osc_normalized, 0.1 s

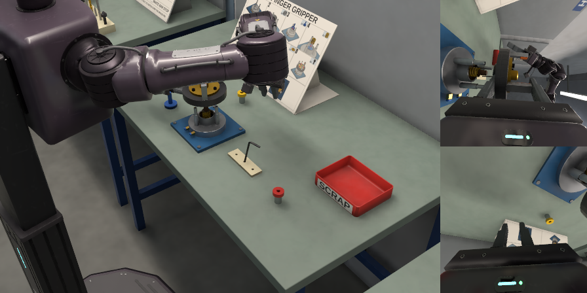R 591 -174 142, 39 15 -91, -36 93 0, 24. L 453 11 163, 35 -94 0, 0 0 100, 68. Base. Camera -332 -1035 963, 50 60 -63, 74 -67 -4

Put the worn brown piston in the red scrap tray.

[0.000, 0.000, 0.000, 0.000, 0.000, 0.000, 0.56, 0.001, 0.064, 0.004, 0.000, 0.000, 0.000, 0.49, 0.000, 0.000, 0.000]
